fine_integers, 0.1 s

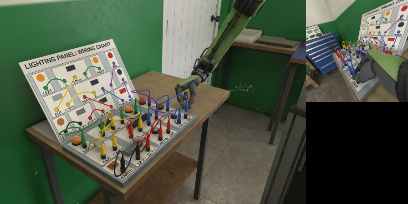R 119 -421 891, 43 62 -66, 84 -54 3, 0, tips 17 37 125, 16 59 127, 7 45 63, -10 43 56. Camera 691 160 1332, -51 -72 -47, -82 58 1
11874,-42131,89052,-22444,-12433,-10418,0,1690,3730,12506,1593,5924,12658,673,4526,6267,-1001,4279,5599

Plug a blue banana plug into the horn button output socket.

11864,-41995,88730,-22520,-12249,-10549,0,1939,5323,11984,1814,4409,12154,669,4534,6291,-1003,4276,5607
